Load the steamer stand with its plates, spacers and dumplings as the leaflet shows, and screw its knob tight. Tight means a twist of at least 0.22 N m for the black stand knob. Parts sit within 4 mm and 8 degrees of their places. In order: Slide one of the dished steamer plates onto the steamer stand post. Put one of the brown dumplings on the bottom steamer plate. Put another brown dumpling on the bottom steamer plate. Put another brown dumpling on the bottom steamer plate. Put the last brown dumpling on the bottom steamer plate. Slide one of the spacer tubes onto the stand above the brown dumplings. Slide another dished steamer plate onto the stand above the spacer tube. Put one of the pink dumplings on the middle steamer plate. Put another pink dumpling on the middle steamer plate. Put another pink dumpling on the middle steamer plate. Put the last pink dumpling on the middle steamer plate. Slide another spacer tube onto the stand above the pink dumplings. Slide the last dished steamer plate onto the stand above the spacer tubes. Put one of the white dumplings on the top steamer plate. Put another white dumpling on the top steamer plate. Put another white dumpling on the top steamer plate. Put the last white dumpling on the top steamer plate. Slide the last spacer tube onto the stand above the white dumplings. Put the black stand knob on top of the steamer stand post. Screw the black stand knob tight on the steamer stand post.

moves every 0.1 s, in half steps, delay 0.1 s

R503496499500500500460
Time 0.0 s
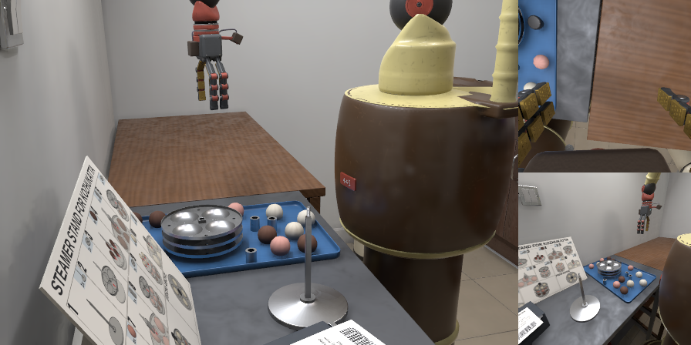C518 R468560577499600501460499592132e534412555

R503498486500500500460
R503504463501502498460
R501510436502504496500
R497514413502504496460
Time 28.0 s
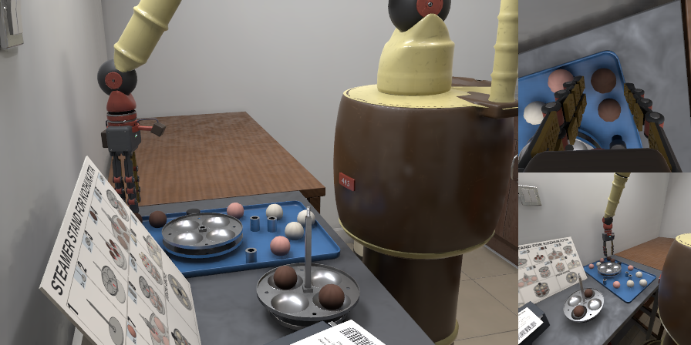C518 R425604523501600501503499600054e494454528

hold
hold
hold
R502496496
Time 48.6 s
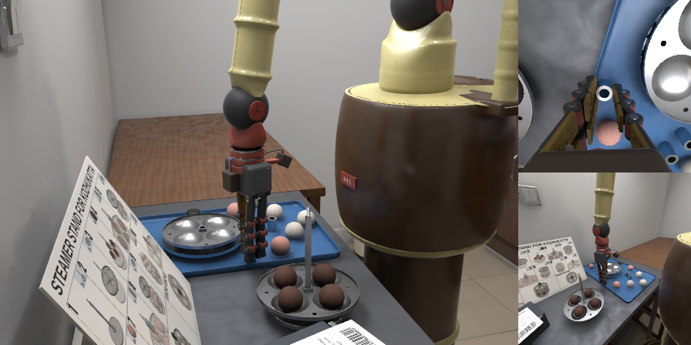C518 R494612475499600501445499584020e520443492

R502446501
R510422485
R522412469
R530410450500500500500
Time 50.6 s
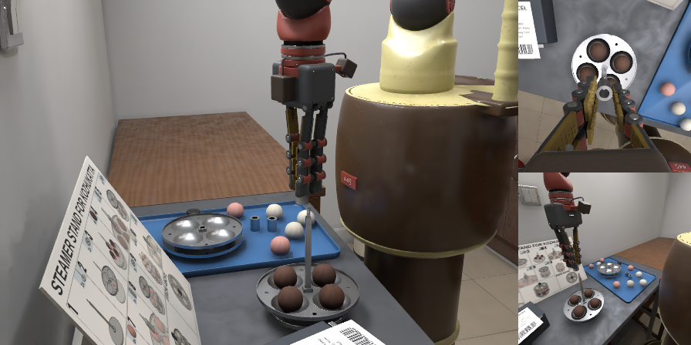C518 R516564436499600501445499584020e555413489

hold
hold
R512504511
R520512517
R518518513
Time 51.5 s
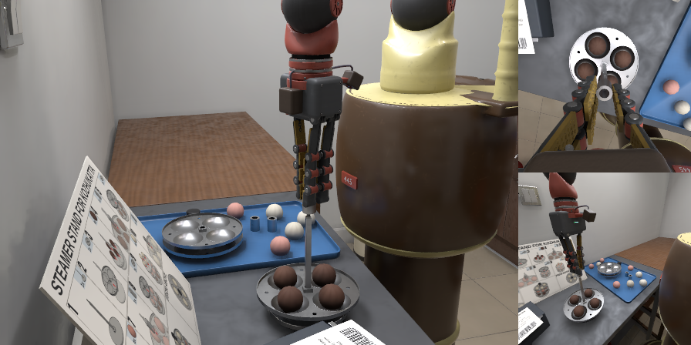C518 R519569437499600501445499584020e555415487

hold
R502496505
hold
R502498505
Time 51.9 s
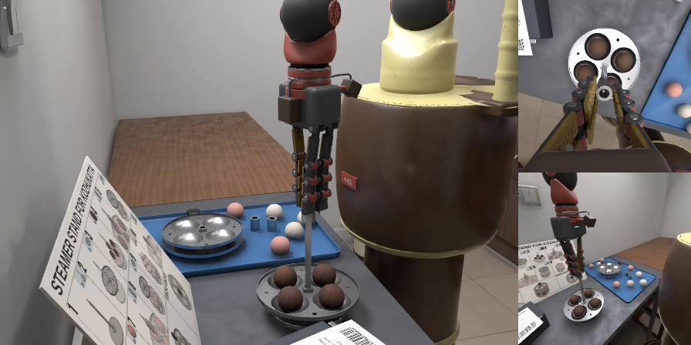C518 R519572437499600500445499584020e554416486

R501514503
R501534503
R502552501
R500564500
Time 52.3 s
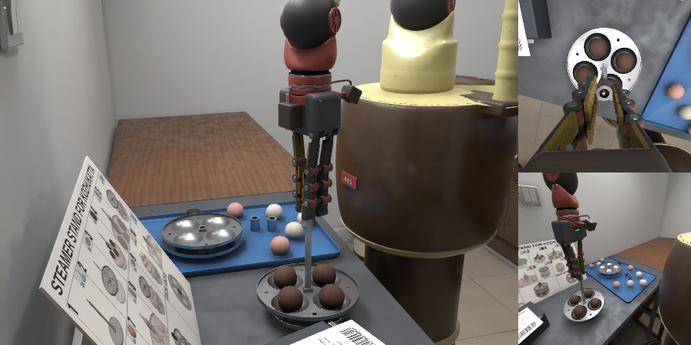C518 R519575437499600500445499584020e552418484

R501570498
R501570498
R500566500
R497560501
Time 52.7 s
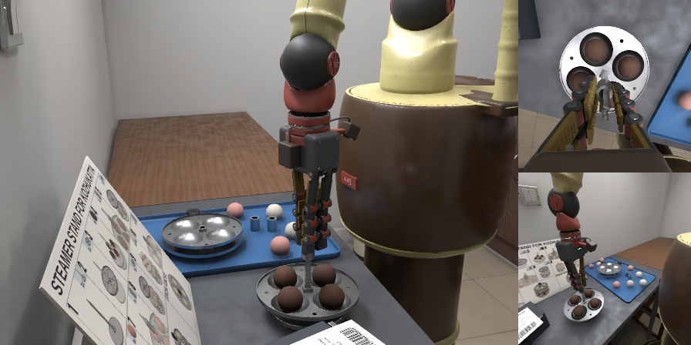C518 R519591437499600501445498584020e547428476

R499544502
R501528503499500502515
R501512503499500502510
R501502503
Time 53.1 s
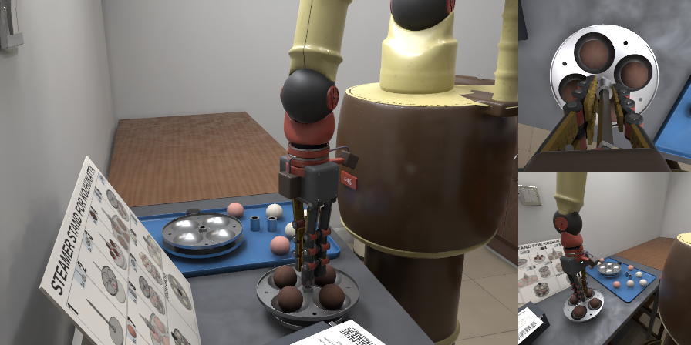C518 R519601437499600501445499584020e544436471

R501498503498500499500
hold
hold
hold
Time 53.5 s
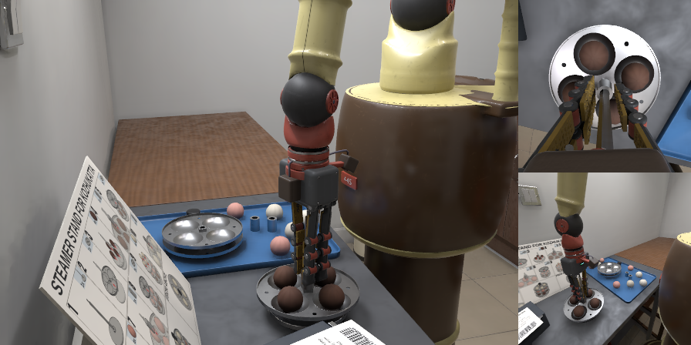C518 R519602437499600500445499584030e543437471

hold
hold
R503474504
R502448505500500500496
R501422503500502500500
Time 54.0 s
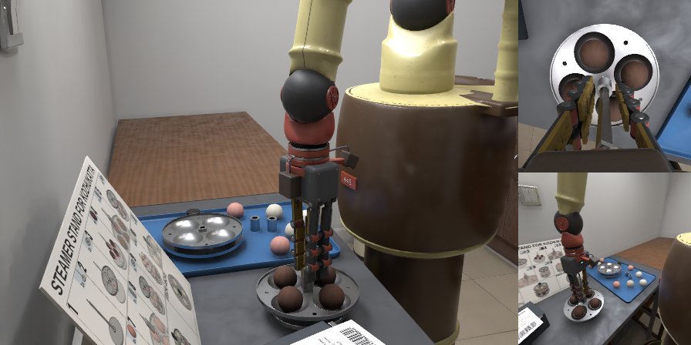C518 R519599437499600500445499584030e544435472

R501406503500504500500
R500396500500506500506
R498392499501508498500
R493396505503510499500
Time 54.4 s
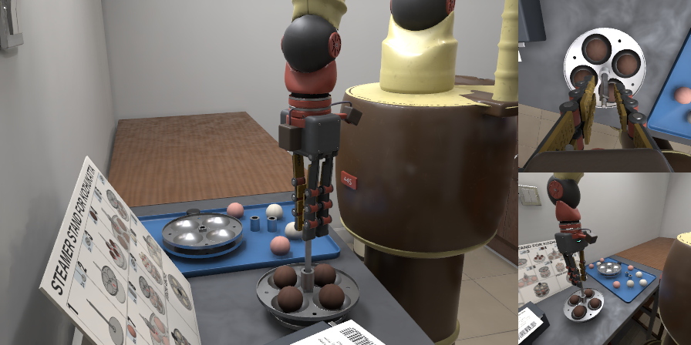C518 R519580437498600500448500585026e550422481

R484406514503510499500
R469430536501508498500
R454456555501508498500
R443484572500508500500
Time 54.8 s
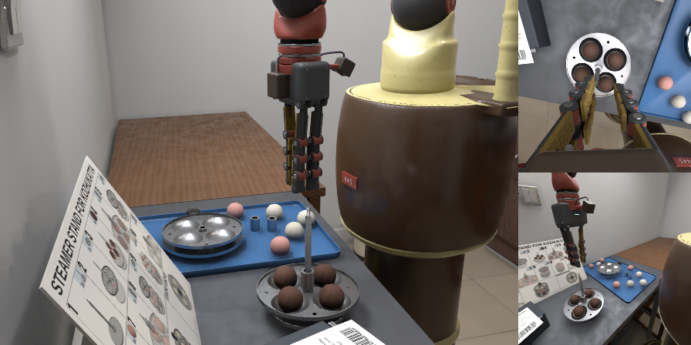C518 R514563442499600500454499589026e555412492

R435502579502510501500
R436518582502510501500
R435528579502510501500
R441538578502508501500
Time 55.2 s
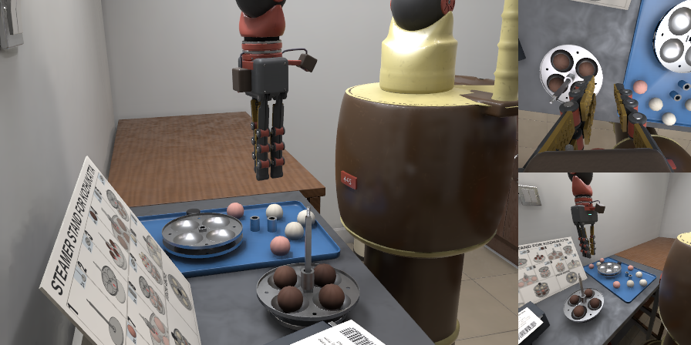C518 R500564457500600500460500592026e549411499

R445544578502508501500
R447546578501510503500
R447546578501510503500
R444546579501510503500
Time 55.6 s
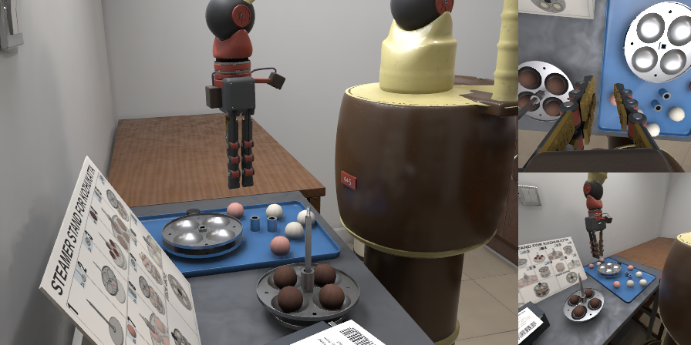C518 R488574473500600500466500594026e538416503

R442548580502510501500
R440550579502510501500
R446554576502508501500
R454560564501508503500
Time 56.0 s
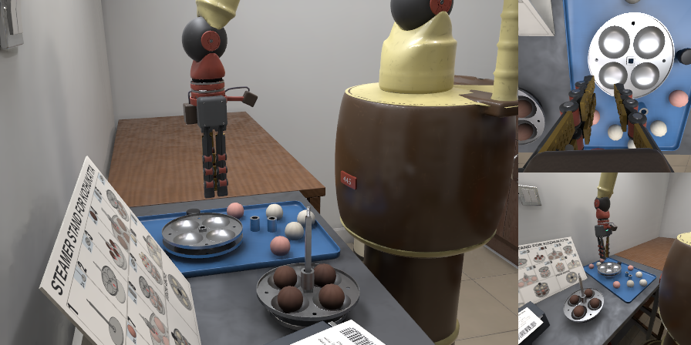C518 R475584489500600500473500596026e526424509

R462566553501508503500
R478560534
R491548518
R499526506
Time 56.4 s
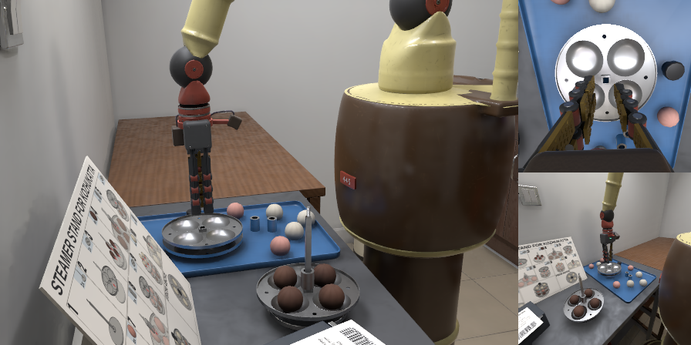C518 R468597498500600500477500597026e515434513

hold
hold
R501498503
hold
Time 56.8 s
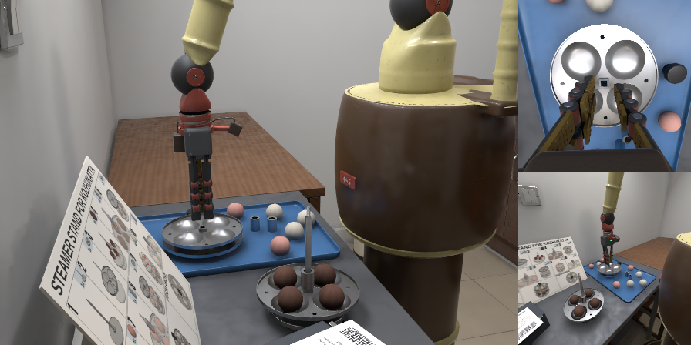C518 R468600498500600501477499597026e513436512

hold
R500498500
R500498500
hold
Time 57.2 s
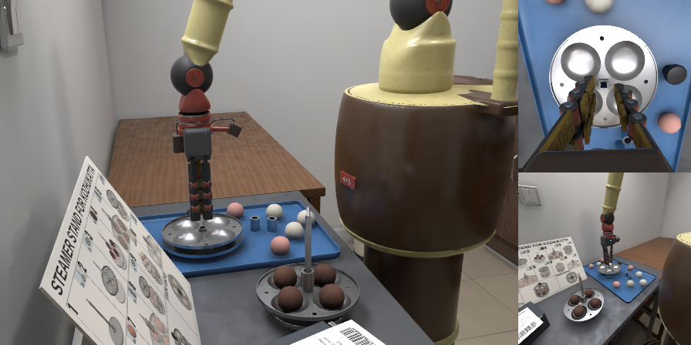C518 R468600498499600501477499597026e513437512

hold
R503516504
R503532504500502500500
R504538502
R500526500499500502474
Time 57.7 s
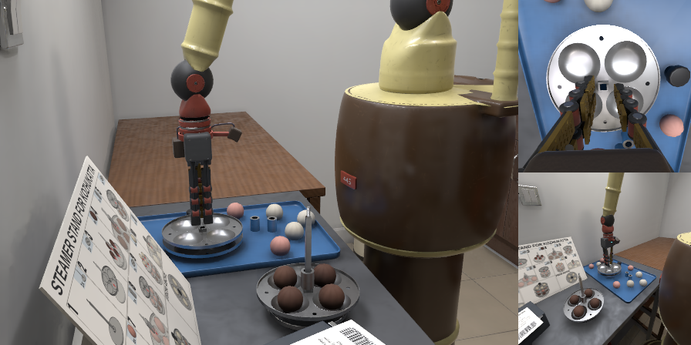C518 R468604499500600501478499597026e511440512

R502514501
R504502502
hold
hold
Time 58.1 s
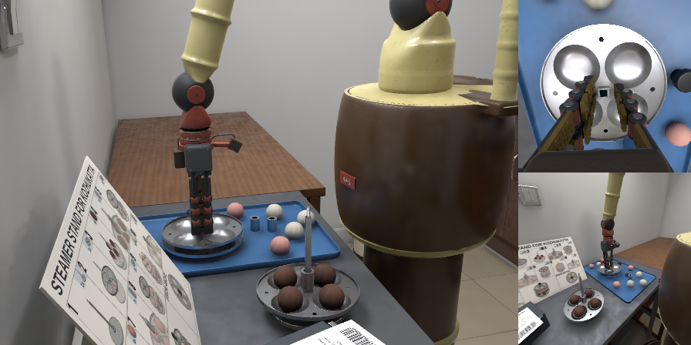C518 R468608498499600501478499597026e509443511

hold
hold
hold
hold
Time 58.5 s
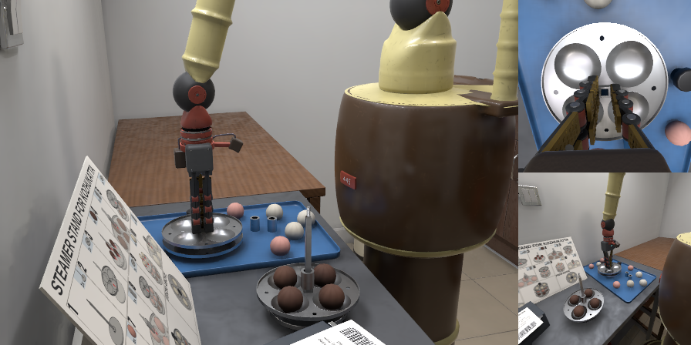C518 R468608499499600501478499597016e509443511

hold
hold
R501496503
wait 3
R504472502
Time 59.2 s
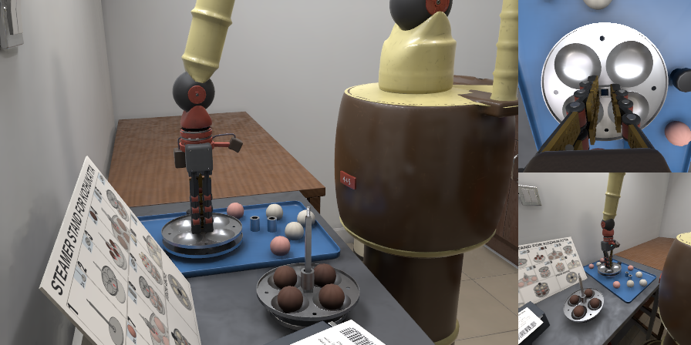C518 R468608499499600501478499597016e509443511

R506444501500502500500
R517418488500504500500
R535410471501506498500
R546412449500508500500
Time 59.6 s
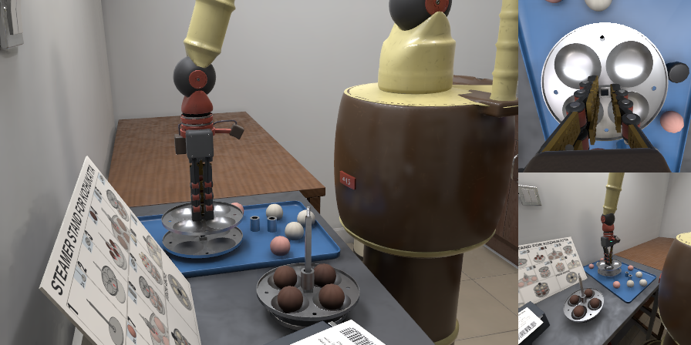C518 R469599498499600500479499598016e515435512

R555422436500508500500
R561434428501508498500
R563440424501508498500
R563442424499508497500
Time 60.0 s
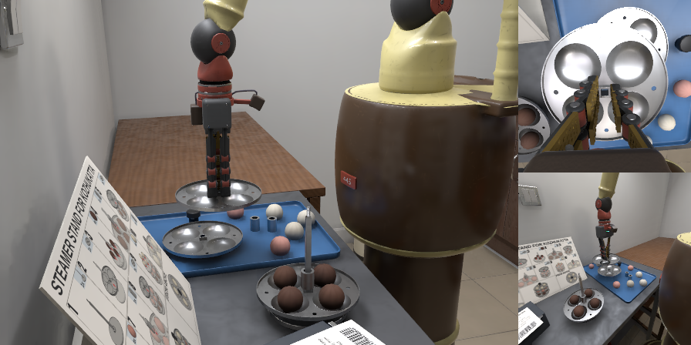C518 R480582485498600501485498599016e529422507

R563442424498508499500
R564442427498508499500
R562444431498508499500
R550452445499506497500
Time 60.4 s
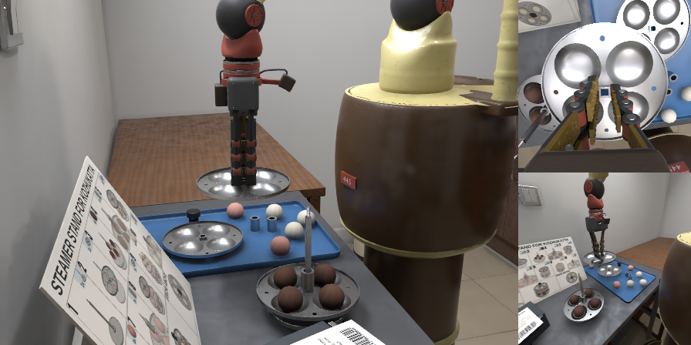C518 R494571469497600502491498600016e543414503

R536466460499504497500
R519480480
hold
R501496503498500499500
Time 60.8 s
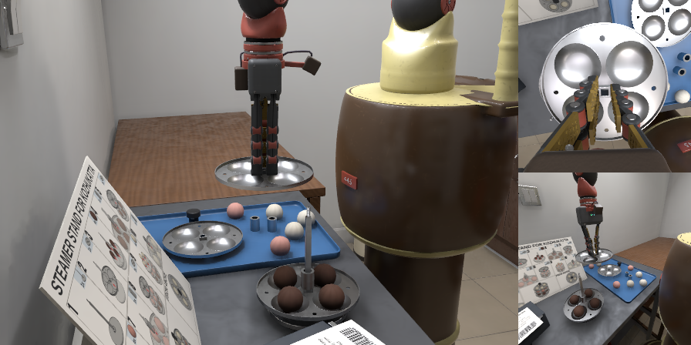C518 R502564460498600502494498600016e550410501

hold
R505496498
R517496484
R530498463
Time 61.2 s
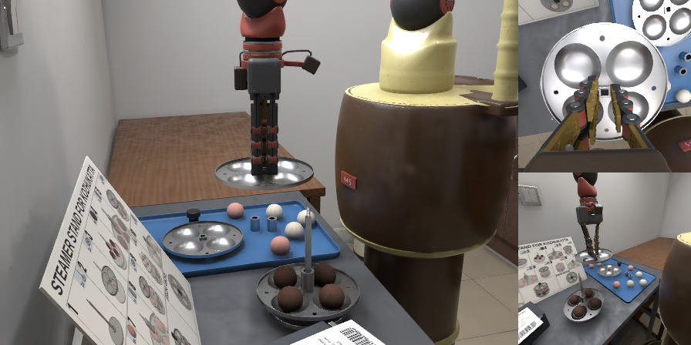C518 R502564460499600501494499600016e550410501

R546500440
R558500424
R559498422
R553496430
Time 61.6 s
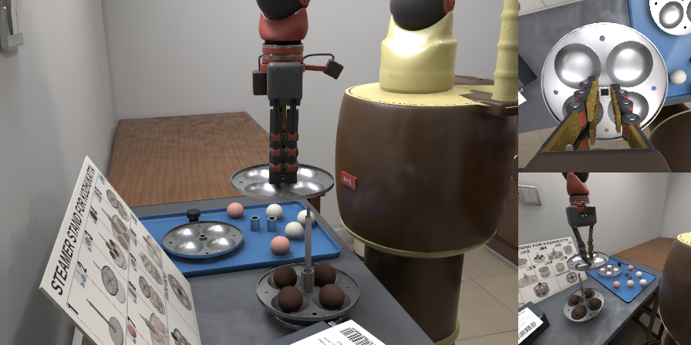C518 R511564448498600502494498600016e554411495

R536506455
R515516479
R504522496
R500520500
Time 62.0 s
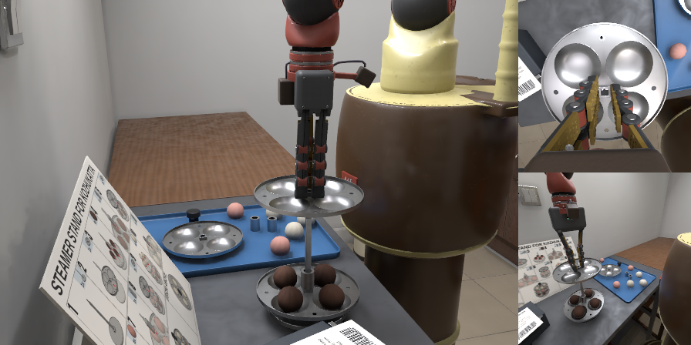C518 R519567437498600502494498600016e556413489

R501520503
R502518501
hold
R501500503
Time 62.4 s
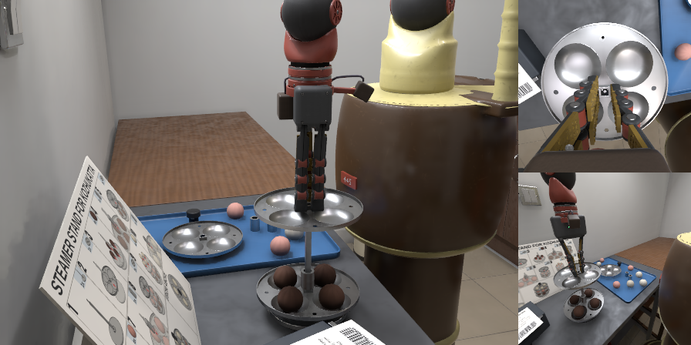C518 R519572437499600501494499600016e554416486

R501496503
hold
R501500503
R501516503
